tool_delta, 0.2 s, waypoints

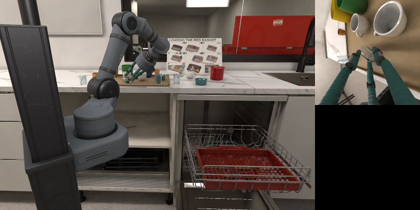R -173 221 1127, -65 64 40, 73 39 56, 42. Base. Camera 958, 0 33 94, 100 0 0

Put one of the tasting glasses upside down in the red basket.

R501499499500500500491 B500500500
